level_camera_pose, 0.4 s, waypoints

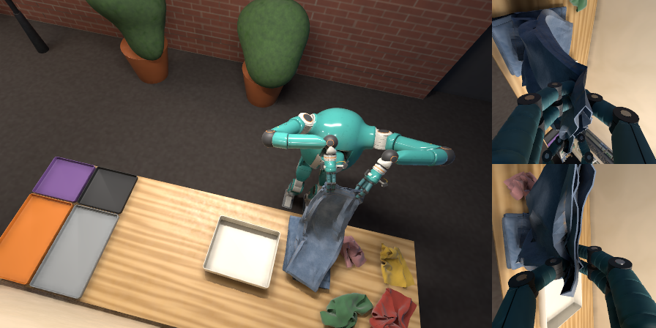R 484 1214 542, 9 65 -76, -15 -74 -65, 2, tips 0 -11 145, 12 7 147, -12 7 147. L 618 1212 510, -53 62 -59, -15 -74 -65, 0, tips 0 12 146, 12 -6 147, -12 -4 147. Base. Camera 2483, 5 87 48, 100 -5 0
R621804385509565424485426435002t500500500i500500500m500500500 L655803377447562441485426435000t500500500i500500500m500500500 B500500500

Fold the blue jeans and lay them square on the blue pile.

R621809389509565424485426435000t500525487i500479488m500478488 L655809382448561440486425436000t500472484i500521488m500522488
